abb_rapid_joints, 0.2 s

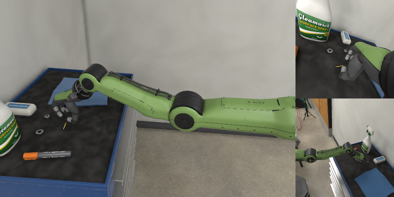R joints 72 15 33 -64 17, 786 -345 987, 12 7 -99, 88 -46 7, 15, tips 17 26 106, 17 68 108, 6 43 75, -10 40 66. Torso joints 653. Camera 501 216 1451, 0 -85 -53, -100 -4 6
MoveAbsJ [72.0,15.0,33.2,-64.5,17.2], vmax, fine, tool0;
g_MoveTo 15.0;
Set_thumb [16.9,25.6,106.1];
Set_index [17.5,67.9,107.9];
Set_middle [6.0,43.2,74.6];
Set_ring [-10.2,40.2,65.9];
Set_torso [653.0];

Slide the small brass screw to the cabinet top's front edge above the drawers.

MoveAbsJ [72.7,15.1,33.5,-65.5,17.0], vmax, fine, tool0;
g_MoveTo 15.6;
Set_thumb [16.4,24.7,106.6];
Set_index [17.0,67.4,107.7];
Set_middle [6.0,43.2,74.7];
Set_ring [-10.3,40.2,66.6];
Set_torso [629.9];
